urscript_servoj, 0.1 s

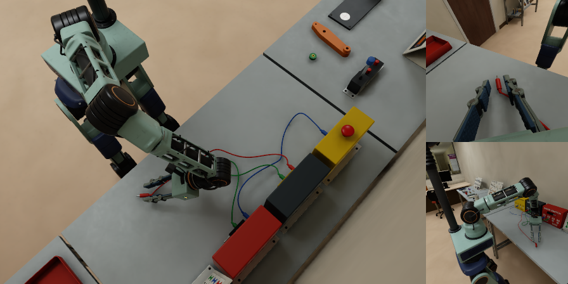R joints 22 72 34 83 -62 95 -8, 425 -159 45, -57 -57 -59, -71 70 0, 34. Torso joints 399. Base. Camera 823 -237 1174, -30 28 -91, 73 69 -3
servoj([0.3881, 1.2592, 0.5937, 1.4444, -1.0819, 1.6635, -0.1354])
rq_move(193)
set_torso([0.399])
set_base([0.000, 0.000, 0.0000])

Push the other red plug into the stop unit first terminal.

servoj([0.3945, 1.2787, 0.5767, 1.4517, -1.0957, 1.6334, -0.1254])
set_base([0.000, 0.000, -0.0001])
